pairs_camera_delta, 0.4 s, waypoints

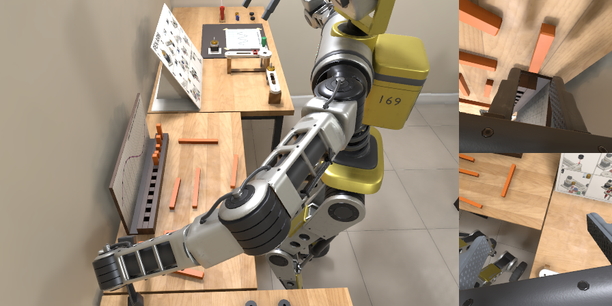R 84 -463 1054, -51 78 37, -47 -61 63, 110. L -223 237 789, -8 15 99, -99 8 -9, 34. Base. Camera 769, 0 -72 -69

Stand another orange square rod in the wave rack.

R: position x=+0 y=+0 z=+0 | L: position x=+0 y=+23 z=+28 rotation rx=-0.1 ry=-0.1 rz=+0.0 | base forward=+0 left=+0 turn_left=+0.0
